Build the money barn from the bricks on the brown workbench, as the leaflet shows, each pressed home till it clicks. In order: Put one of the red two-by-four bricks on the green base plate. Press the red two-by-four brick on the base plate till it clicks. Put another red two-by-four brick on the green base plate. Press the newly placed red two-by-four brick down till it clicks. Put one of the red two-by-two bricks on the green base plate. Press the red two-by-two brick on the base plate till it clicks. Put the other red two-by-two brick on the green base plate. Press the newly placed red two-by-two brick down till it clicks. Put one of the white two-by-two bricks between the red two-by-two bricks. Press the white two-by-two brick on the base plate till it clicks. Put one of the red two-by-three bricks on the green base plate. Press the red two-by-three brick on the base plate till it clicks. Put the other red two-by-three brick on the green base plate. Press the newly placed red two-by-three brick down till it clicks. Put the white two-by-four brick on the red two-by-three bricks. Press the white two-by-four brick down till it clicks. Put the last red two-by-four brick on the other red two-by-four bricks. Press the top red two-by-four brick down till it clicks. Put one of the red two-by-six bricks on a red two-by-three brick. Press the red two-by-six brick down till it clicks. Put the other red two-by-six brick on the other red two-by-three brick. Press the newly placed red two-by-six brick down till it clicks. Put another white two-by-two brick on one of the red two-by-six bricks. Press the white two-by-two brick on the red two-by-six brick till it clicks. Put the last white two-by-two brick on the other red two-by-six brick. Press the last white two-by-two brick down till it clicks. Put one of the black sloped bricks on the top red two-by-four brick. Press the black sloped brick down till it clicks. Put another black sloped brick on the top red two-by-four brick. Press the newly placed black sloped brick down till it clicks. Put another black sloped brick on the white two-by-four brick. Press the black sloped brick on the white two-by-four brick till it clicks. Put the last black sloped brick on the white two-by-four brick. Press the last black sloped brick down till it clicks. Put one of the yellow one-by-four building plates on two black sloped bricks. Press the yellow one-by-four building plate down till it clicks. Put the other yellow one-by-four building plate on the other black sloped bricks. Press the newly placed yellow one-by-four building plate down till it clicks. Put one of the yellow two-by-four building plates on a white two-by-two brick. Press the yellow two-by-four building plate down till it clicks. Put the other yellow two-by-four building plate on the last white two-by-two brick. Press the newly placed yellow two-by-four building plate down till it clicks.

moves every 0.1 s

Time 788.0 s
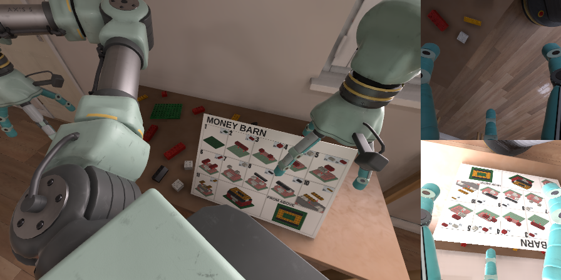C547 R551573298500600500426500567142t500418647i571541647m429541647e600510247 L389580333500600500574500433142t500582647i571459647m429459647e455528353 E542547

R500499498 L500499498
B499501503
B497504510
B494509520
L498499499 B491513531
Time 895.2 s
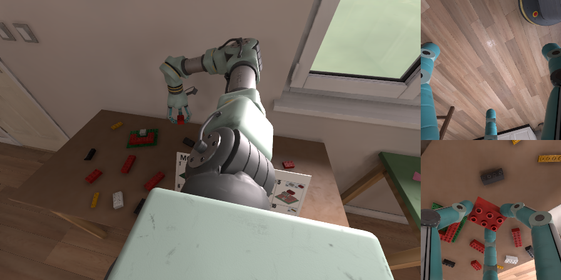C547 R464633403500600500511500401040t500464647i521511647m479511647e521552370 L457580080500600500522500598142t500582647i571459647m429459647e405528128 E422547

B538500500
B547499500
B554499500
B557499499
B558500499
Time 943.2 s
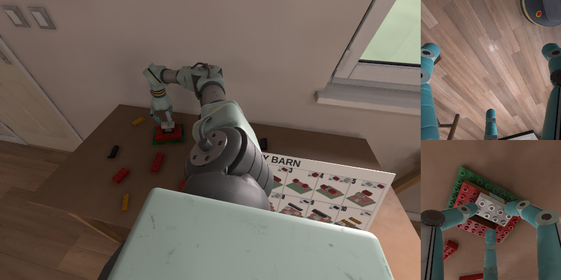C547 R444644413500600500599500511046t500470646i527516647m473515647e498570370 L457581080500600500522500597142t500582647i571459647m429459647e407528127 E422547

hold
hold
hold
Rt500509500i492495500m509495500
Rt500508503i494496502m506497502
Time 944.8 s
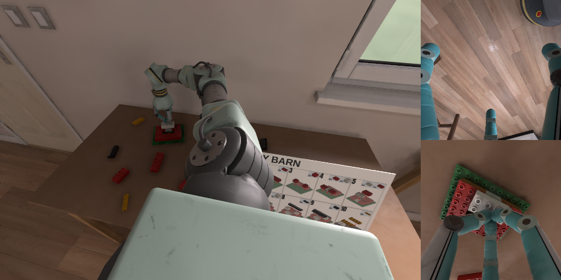C547 R445644413500600500599500511000t500493646i508504646m493504647e500569370 L457581080500600500522500597142t500582647i571459647m429459647e407528127 E422547

R500514499
R500517499
R501519499m503499499
R501522499i496497498m504498498
R501520500i494497498m505497498
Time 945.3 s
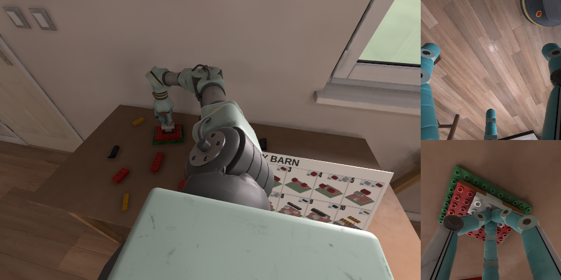C547 R445647414499600501599501510000t500493645i507504645m494504646e498571371 L457581081500600500522500597142t500582647i571459647m429459647e406528129 E422547

R501518499t500502500i493495498m506496497
R501510499t500502501i493495499
R502502499m507495497
R502501499
hold
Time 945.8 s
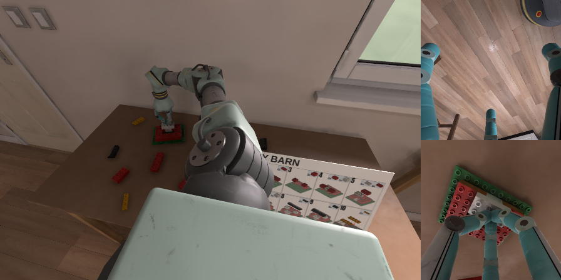C547 R445646413499600500599501510000t500494646i505504647m493504647e498570371 L457581081500600500522500597142t500582647i571459647m429459647e407528129 E422547

R502502499t500500499i500500499m501499499
hold
hold
Ri499499499m502499499
R502495499t500491500i509505500m492505500
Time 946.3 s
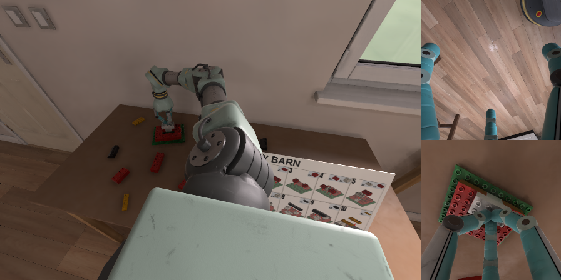C547 R445646413500600500599500510000t500492646i507504646m493504646e499570370 L457581080500600500522500597142t500582647i571459647m429459647e407528128 E422547

R502482497500501500500t500482501i518510500m482511500
R502467488500505500500t500480501i526515500m474515500
R503454471500512500500t500475500i525514500m475514500
R504453452500521500500t500478500i519511500m481511500
R506459436500529500500
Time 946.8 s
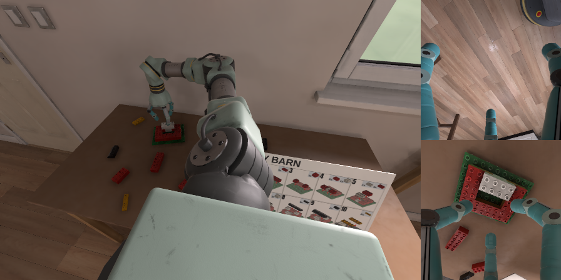C547 R446633403500600501600500496067t500460647i536521646m464521646e507563371 L457580080500600500522500597142t500582647i571459647m429459647e407528127 E422547

R507469427500534500500t500492500m495503500
R507478422499537500500
R506485420499537500500
R506490419498538500500
R506495418498538500500
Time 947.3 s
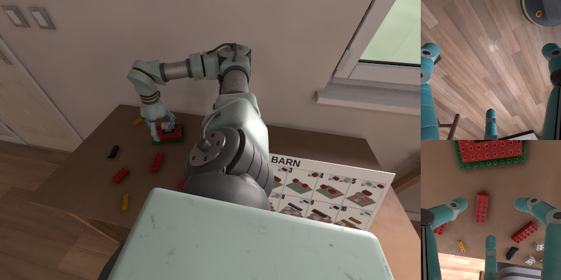C547 R447625371500600501585501447074t500455647i539523646m461523646e517556371 L457581080500600500522500597142t500582647i571459647m429459647e407528128 E422547

R507499418499538500500
R507504419499537500500
R507509421499536500500
R506515431499531500500
R505522444499524500500e475522500
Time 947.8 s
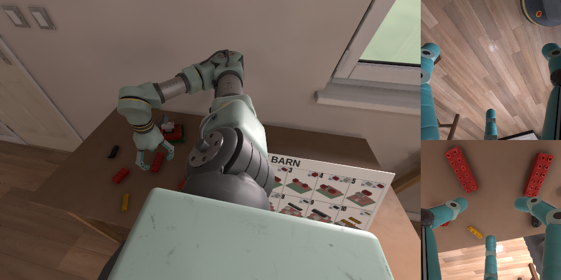C547 R449628340500600501549501413074t500455647i539523646m461523646e513560372 L457581080500600500522500597142t500582647i571459647m429459647e407528128 E422547

R503521463499515500500
R502514480499508500500
R501505492
hold
hold
hold
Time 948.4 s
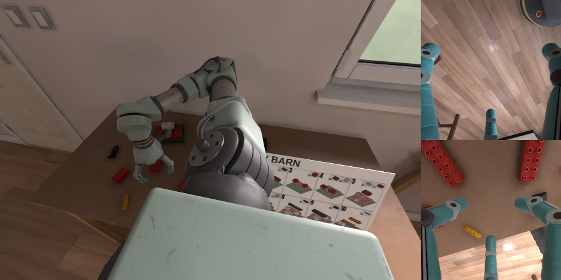C547 R450633332500600500540500408074t500455647i539523646m461523646e508565371 L457581080500600500522500597142t500582647i571459647m429459647e407528128 E422547

hold
hold
R501500501
hold
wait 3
B503502497
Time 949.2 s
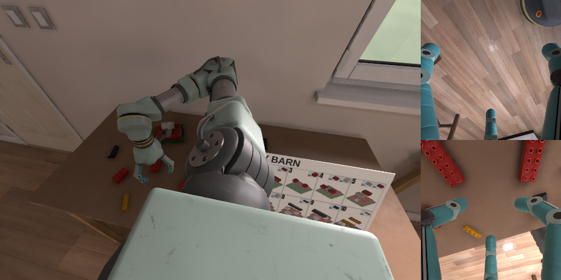C547 R450633333500600500540500408074t500455647i539523646m461523646e508565371 L457581080500600500522500597142t500582647i571459647m429459647e407528128 E422547

B509506492
B516510485
B522514478
B529518471
B535522466
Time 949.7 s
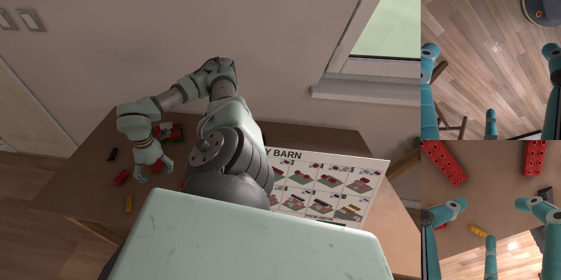C547 R449633333500600500540500408074t500455647i539523646m461523646e507565372 L456580080500600500522500597142t500582647i571459647m429459647e409528127 E422547

B541525460
B546528455
B552531450
B556534446
B560536442
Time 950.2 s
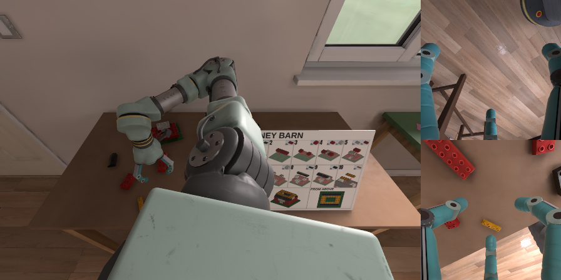C547 R449633333500600500540500408074t500455647i539523646m461523646e507565373 L457581080500600500522500597142t500582647i571459647m429459647e411528127 E422547

B563537439
B565538437
B567539436
B568540435
B569540434
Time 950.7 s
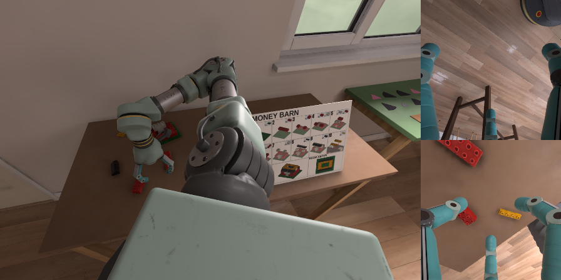C547 R450633333500600500540500408074t500455647i539523646m461523646e508565373 L457581080500600500522500597142t500582647i571459647m429459647e413528128 E422547

B568539434
B567539436
B565538438
B562537440
B559535443
